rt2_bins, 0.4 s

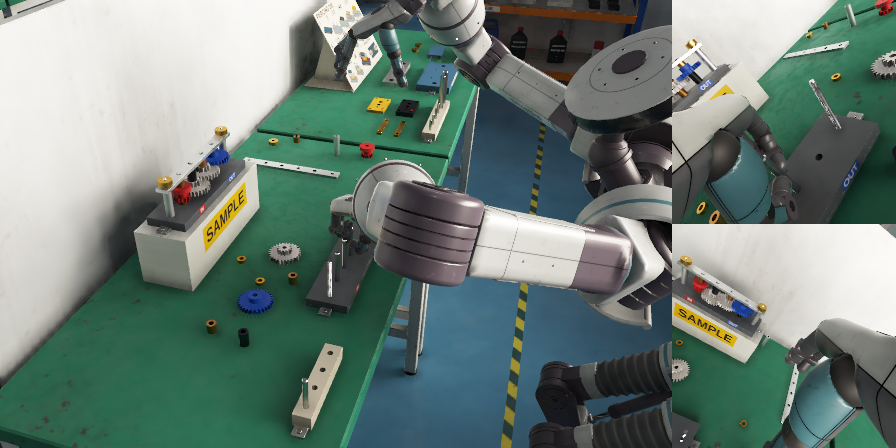R 683 -118 371, 0 0 -100, 100 0 0, 119, tips 21 -13 152, 30 130 154, 6 130 155. L 664 74 47, 14 -6 -99, -88 45 -15, 0, tips 24 -41 133, 28 -66 135, 9 -56 78. Base. Camera 266 1194 877, 30 -78 -55, -93 -36 0

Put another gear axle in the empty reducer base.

0 128 128 128 128 128 128 0 128 128 128 128 128 128 128 128 128 128 128 128 128 128 128 255 127 134 130 127 123 130 128 128 128 128 128 128
